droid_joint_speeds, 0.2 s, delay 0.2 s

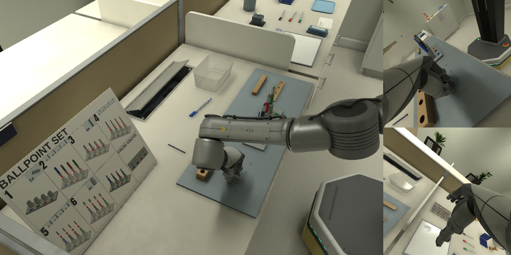R joints 63 76 -29 103 -106 89 -143, 604 -318 417, 0 0 -100, 100 0 0, 104, tips 9 -10 133, 25 112 135, 7 113 135, -11 113 131. L joints 55 66 -75 59 136 -77 -110, 575 487 29, -2 -5 -100, 18 98 -5, 4, tips 17 -39 135, 26 -58 137, 6 -61 136, -11 -43 71. Torso joints 715. Base. Camera 394 1125 865, 33 -65 -69, -89 -46 1

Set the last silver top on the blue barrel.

[0.00, 0.00, 0.00, 0.00, 0.00, 0.00, 0.00, 0.00, 0.000, 0.000, 0.000, 0.000, 0.000, 0.000, 0.000, 0.000, 0.000, 0.000, 0.000, 0.000, 0.01, 0.20, 0.01, 0.31, 0.04, 0.19, 0.23, 1.00, 0.002, 0.000, 0.001, 0.000, 0.013, -0.004, 0.000, 0.012, -0.007, 0.000, 0.000, -0.009, 0.000, 0.000, 0.000, 0.00]
